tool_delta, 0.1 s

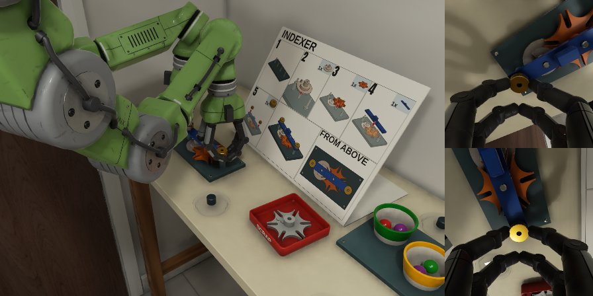R -3 510 723, 2 100 -7, 95 0 30, 20, tips 18 -17 147, 18 19 146, -18 6 142, -18 -6 142. L -112 508 862, -14 99 -1, 3 0 -100, 20, tips 18 18 146, 18 -18 146, -18 -7 142, -18 6 142. Base. Camera 569, -1 56 83, 100 1 0

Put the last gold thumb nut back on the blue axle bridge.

R500502500499500493487t500499500i500501500m500501500r500499500 L501501500499500493498t500501500i500499500m500499500r500501500 B500500500
